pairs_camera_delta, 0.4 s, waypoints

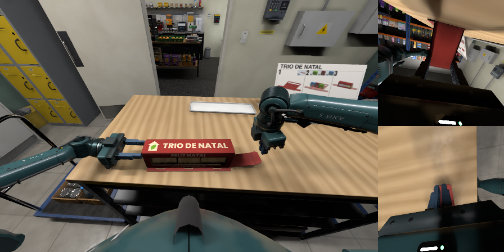R 274 87 463, 25 72 64, 1 66 -75, 6. L -176 85 460, 100 4 4, -1 -66 75, 48. Base. Head 0 41. Camera 448, 0 -75 -66

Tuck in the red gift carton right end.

R: position x=+20 y=+23 z=+20 rotation rx=+0.0 ry=-2.3 rz=+2.8 grip=-6 | L: position x=+0 y=+0 z=+0 | base forward=+0 left=+0 turn_left=+0.0
